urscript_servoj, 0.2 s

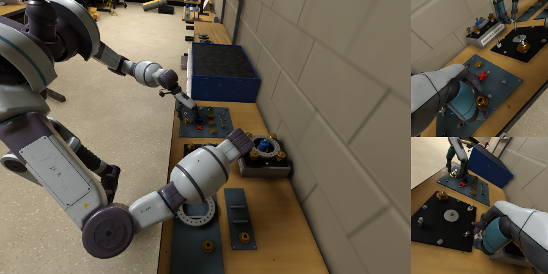R joints 67 35 -45 92 76 -74 -39, 728 -106 872, -1 -1 -100, 24 97 -1, 10, tips 21 41 153, 34 71 154, 9 71 154. L joints 24 53 -21 130 33 -68 30, 545 254 831, 0 -1 -100, -96 26 0, 46, tips 21 -25 153, 34 -91 155, 9 -91 155. Torso joints 481. Base. Camera 548 -707 1554, 9 74 -66, 100 -5 8
servoj([1.1722, 0.6122, -0.7823, 1.6073, 1.3346, -1.2974, -0.6749]) # right
rq_move(234) # right
set_thumb([0.021, 0.041, 0.153]) # right
set_index([0.034, 0.071, 0.154]) # right
set_middle([0.009, 0.071, 0.154]) # right
servoj([0.4261, 0.9298, -0.3599, 2.2668, 0.5785, -1.1846, 0.5262]) # left
rq_move(156) # left
set_thumb([0.021, -0.025, 0.153]) # left
set_index([0.034, -0.091, 0.155]) # left
set_middle([0.009, -0.091, 0.155]) # left
set_torso([0.481])
set_base([0.000, 0.000, 0.0000])

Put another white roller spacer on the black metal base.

servoj([1.1711, 0.6392, -0.7868, 1.6850, 1.3499, -1.3142, -0.6388]) # right
rq_move(255) # right
set_thumb([0.022, 0.049, 0.150]) # right
set_index([0.033, 0.065, 0.152]) # right
set_middle([0.008, 0.068, 0.153]) # right
servoj([0.4282, 0.9288, -0.3612, 2.2652, 0.5784, -1.1860, 0.5254]) # left
set_thumb([0.021, -0.024, 0.153]) # left
set_base([0.000, 0.000, -0.0001])
